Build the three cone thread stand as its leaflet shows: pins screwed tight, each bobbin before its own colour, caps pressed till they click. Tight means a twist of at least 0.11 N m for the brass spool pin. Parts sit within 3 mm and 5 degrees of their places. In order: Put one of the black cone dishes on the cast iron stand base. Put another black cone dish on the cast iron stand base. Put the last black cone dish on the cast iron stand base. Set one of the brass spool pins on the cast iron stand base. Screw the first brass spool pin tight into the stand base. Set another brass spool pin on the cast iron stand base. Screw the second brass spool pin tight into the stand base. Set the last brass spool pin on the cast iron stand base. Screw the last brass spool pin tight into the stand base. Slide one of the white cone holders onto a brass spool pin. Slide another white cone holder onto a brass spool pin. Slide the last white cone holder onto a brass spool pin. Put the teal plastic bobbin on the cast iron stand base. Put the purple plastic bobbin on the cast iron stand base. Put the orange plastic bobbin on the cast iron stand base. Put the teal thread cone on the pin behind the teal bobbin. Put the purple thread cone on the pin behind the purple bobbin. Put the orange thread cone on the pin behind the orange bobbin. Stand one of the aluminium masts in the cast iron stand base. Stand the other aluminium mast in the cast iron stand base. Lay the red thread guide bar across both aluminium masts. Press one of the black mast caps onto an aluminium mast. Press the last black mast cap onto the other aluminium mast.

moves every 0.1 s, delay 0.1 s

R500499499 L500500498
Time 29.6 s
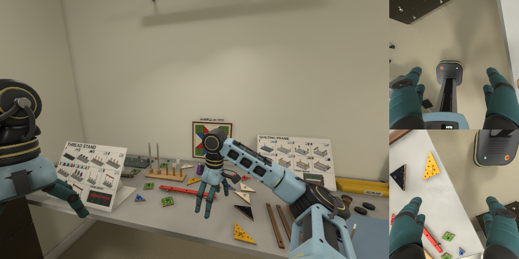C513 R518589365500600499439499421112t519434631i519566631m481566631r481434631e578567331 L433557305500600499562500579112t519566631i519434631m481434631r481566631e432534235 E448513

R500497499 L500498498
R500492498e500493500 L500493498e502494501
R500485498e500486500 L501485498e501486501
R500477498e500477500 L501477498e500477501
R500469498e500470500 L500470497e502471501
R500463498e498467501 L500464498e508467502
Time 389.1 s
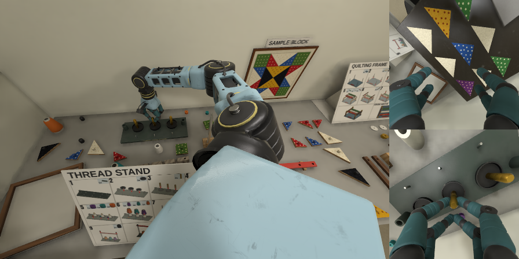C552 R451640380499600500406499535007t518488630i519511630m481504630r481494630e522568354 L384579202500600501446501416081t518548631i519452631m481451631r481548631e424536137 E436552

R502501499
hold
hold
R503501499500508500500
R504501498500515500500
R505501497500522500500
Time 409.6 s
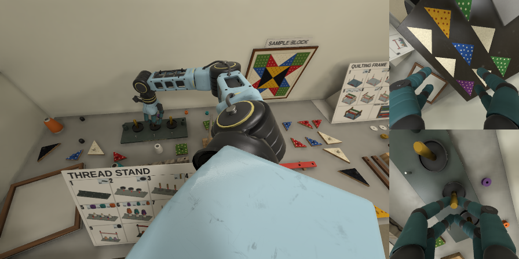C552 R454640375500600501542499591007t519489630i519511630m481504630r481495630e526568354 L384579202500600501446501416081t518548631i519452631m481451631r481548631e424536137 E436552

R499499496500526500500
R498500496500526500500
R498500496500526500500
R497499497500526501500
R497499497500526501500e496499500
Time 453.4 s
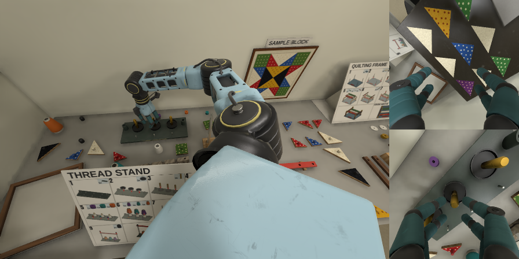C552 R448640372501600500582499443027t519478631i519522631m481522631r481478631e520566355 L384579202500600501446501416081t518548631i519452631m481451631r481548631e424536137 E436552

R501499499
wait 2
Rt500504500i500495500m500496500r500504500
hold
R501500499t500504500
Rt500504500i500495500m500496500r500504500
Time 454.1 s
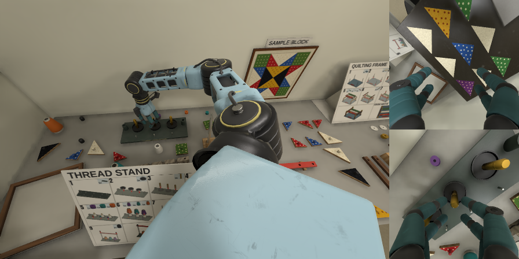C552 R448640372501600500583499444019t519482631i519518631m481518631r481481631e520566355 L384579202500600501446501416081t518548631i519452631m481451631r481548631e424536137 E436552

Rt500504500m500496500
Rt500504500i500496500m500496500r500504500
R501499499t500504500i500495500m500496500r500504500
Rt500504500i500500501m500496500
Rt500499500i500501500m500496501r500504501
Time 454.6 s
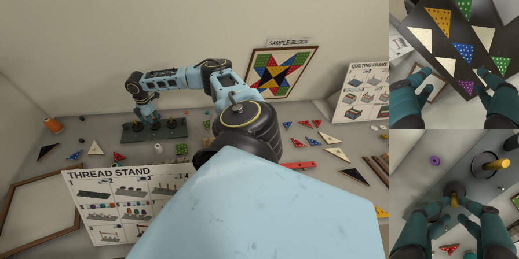C552 R448640372501600500583499444011t519487631i519514632m481513631r481487630e520566355 L384579202500600501446501416081t518548631i519452631m481451631r481548631e424536137 E436552

Rm500496501
Rm500496500r500504500
Rm500494500r500505500
Rr500505500
Rm500496500r500505500
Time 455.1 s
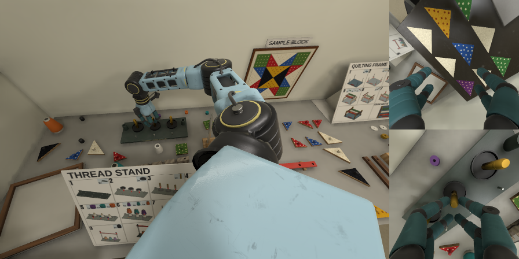C552 R448640372501600500583499444013t519486631i519515631m481506632r481492631e520566355 L384579202500600501446501416081t518548631i519452631m481451631r481548631e424536137 E436552

Rt500506498i500490497m500492496r500508496
Rt500516493i500475488m500477486r500522486
Rt500501500i500497499m500495498r500504498
Rt500510496i500483492m500482490r500518491
Rt500519490i500470482m500469479r500531480
R500499500500502500500t500524486i500464475m500463471r500537472
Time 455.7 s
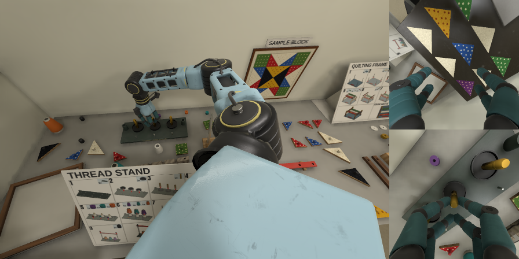C552 R448640372501600500583499444008t519488630i519512631m481505631r481495631e520566355 L384579202500600501446501416081t518548631i519452631m481451631r481548631e424536137 E436552

R500499500500506500500
R499499500500512500500
R499499501501518500500i500464475
R498498502501522500500
R498499502500525500500
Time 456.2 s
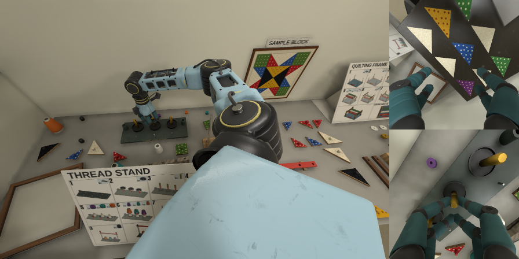C552 R448640372501600500573499432007t519489630i519512630m481504631r481495630e519567354 L384579202500600501446501416081t518548631i519452631m481451631r481548631e424536137 E436552

R498499503500526500500
R498499503500526500500
R499499503501526500500
R499499503501526500500
R499499503500526500500
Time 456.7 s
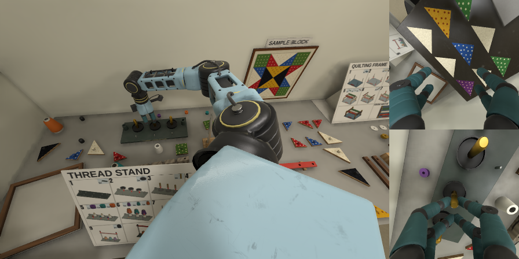C552 R447640373501600499545499411007t519489630i519512630m481504631r481495630e518567354 L384579202500600501446501416081t518548631i519452631m481451631r481548631e424536137 E436552

R500499503500526500500
R500499503500526501500
R500499504500526500500
R501499504500526500500
R501498504500526500500e497498500
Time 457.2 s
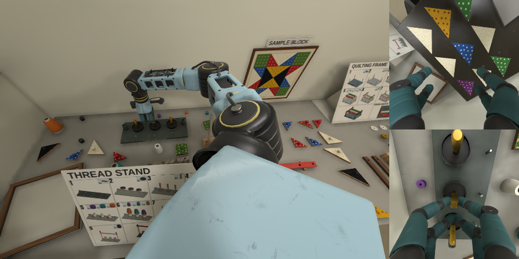C552 R446640375501600499512499401007t519489629i519512630m481504631r481495630e517568354 L384579202500600501446501416081t518548631i519452631m481451631r481548631e424536137 E436552

R501498503501526500500
R502498503501526500500
R502498503501526500500
R502499503500526500500
R502499503500526500500
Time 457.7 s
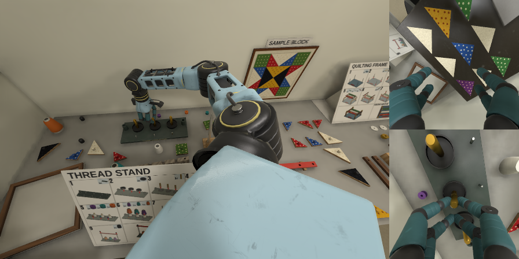C552 R446640376500600499477499403007t519489630i519512630m481504631r481495630e517568354 L384579202500600501446501416081t518548631i519452631m481451631r481548631e424536137 E436552

R502499503500526500500
R503499503500526500500
R503499503500527500500
R503498503500527500500
R503498502500526500500
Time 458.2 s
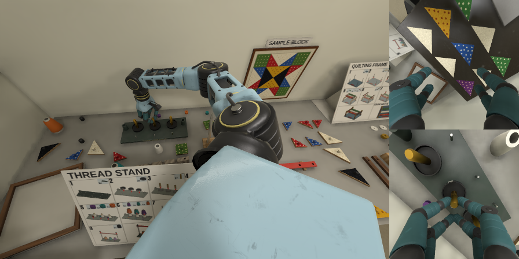C552 R446640378500600499444499417007t519489630i519512630m481504631r481495630e517568354 L384579202500600501446501416081t518548631i519452631m481451631r481548631e424536137 E436552

R504498502500526500500
R504498502500526500500
R504498502500526500500
R504498502500526500500
R504498502500526500500
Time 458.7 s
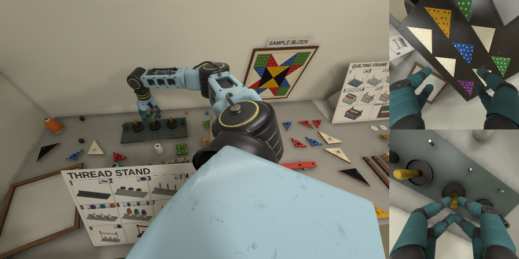C552 R447640379499600499419499441007t519489630i519512630m481504631r481495630e518568354 L384579202500600501446501416081t518548631i519452631m481451631r481548631e424536137 E436552

R505498501500526500500
R504498501500522500500e500497501
hold
R502498500500507500500
hold
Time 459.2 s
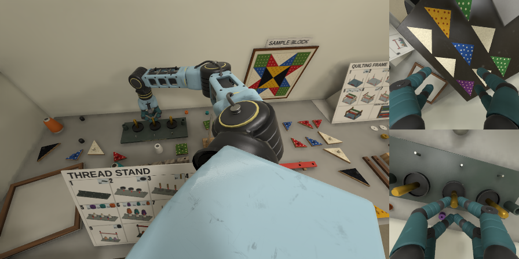C552 R448640380499600499407499464007t519489630i519512630m481504631r481495630e519568354 L384579202500600501446501416081t518548631i519452631m481451631r481548631e424536137 E436552

hold
hold
hold
R502498500500508500500
R503498500500516500500
R504499500500522500500
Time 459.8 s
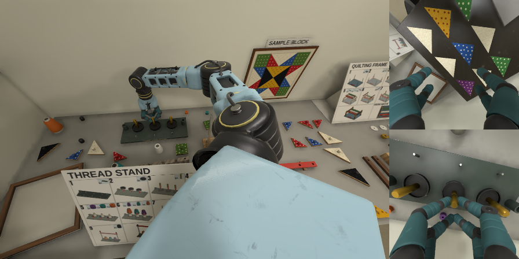C552 R448640380499600499404499470007t519489630i519512630m481504631r481495630e519568354 L384579202500600501446501416081t518548631i519452631m481451631r481548631e424536137 E436552

R504499500500525500500
R505499500500526500500
R505499500500526500500
R505499499500526500500
R505499499500526500500
